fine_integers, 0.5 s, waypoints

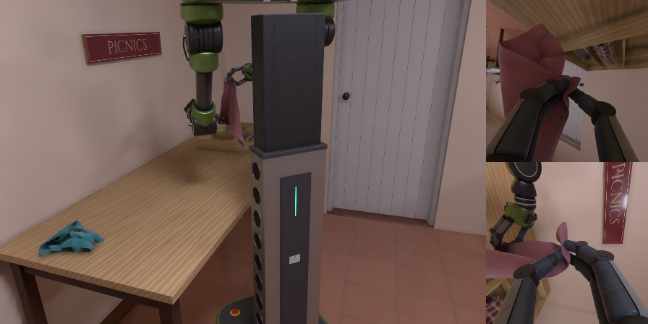R 628 -63 491, 62 74 -28, 22 18 96, 0, tips 0 -8 144, 12 3 146, -12 2 148. L 684 -30 260, 15 -87 -47, 99 17 0, 0, tips 0 5 146, 12 -4 147, -12 -5 148. Base. Camera -1192 591 726, 88 -34 -34, -38 -93 -3
62768,-6275,49068,8249,20849,16029,0,0,-775,14440,1151,299,14635,-1152,185,14754,68407,-3033,25970,13992,16605,-8396,0,0,541,14626,1152,-434,14738,-1151,-538,14775,0,0,0

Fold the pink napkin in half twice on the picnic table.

63144,-6204,48834,8962,20685,16334,0,0,931,13504,1152,-1170,13855,-1152,-1551,13819,68709,-1640,26243,14193,16872,-7988,0,0,-1701,13408,1151,1330,13906,-1152,1296,13833,9,-9,-1
